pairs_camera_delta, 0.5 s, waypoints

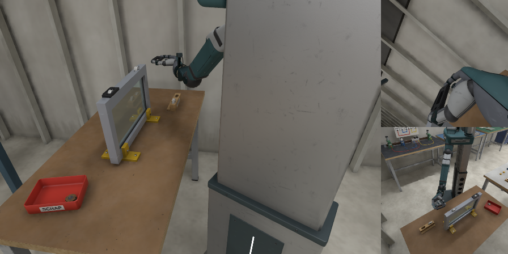R -146 -312 1122, -94 -22 26, 34 -50 80, 48, tips 16 3 124, 15 87 125, 7 45 63. Base. Camera 1343, -2 -85 -53

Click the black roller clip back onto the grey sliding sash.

position x=+0 y=+0 z=+1 rotation rx=-0.1 ry=-0.1 rz=+0.1 grip=-15 thumb thumb_x=+1 thumb_y=+10 thumb_z=+0 index index_x=+0 index_y=-9 index_z=+0 middle middle_x=+0 middle_y=+0 middle_z=+0 | base forward=-7 left=+0 turn_left=+4.9
